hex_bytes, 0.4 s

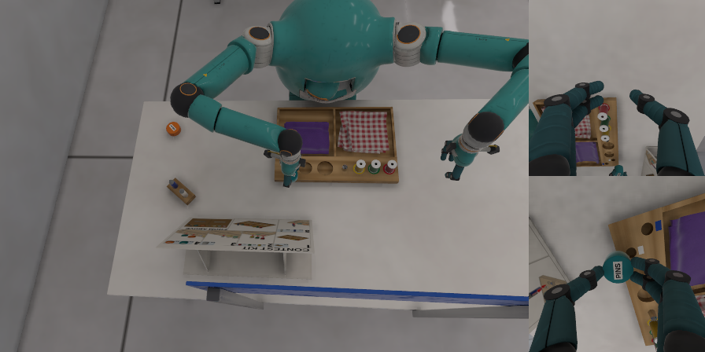R -16 1133 438, 0 100 0, 28 0 96, 35, tips 0 -26 145, 12 27 146, -12 26 146. L 446 1042 413, 0 100 0, -13 0 -99, 36, tips 0 27 146, 12 -26 147, -12 -27 146. Base. Camera 1216, -9 93 36, 100 9 0

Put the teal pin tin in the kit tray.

69DA0B8817F97FC5A2D5C800800800800800800800800800800800800800800800B5D800800800800800800800800800800800800
